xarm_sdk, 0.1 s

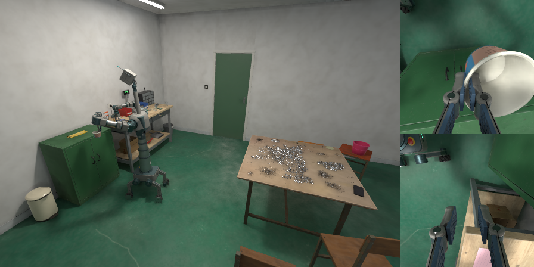R 433 -206 1042, 1 0 -100, 100 -7 1, 30. L 483 154 1042, 5 11 -99, 37 92 12, 4. Base. Camera -999 2198 1958, 9 -92 -39, -100 -10 1
right.set_servo_cartesian([433.4, -206.0, 1042.5, 179.6, 0.1, 85.9])
right.set_gripper_position(263)
left.set_servo_cartesian([483.2, 153.8, 1042.1, 172.9, 0.5, 158.0])
left.set_gripper_position(39)
base.move(0.0, 0.0, 0.0)

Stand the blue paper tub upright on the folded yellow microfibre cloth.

right.set_servo_cartesian([433.4, -205.4, 1042.6, 179.7, 0.1, 85.9])
left.set_servo_cartesian([483.2, 154.5, 1042.0, 172.9, 0.5, 158.0])
left.set_gripper_position(0)
base.move(60.8, 16.7, -2.6)
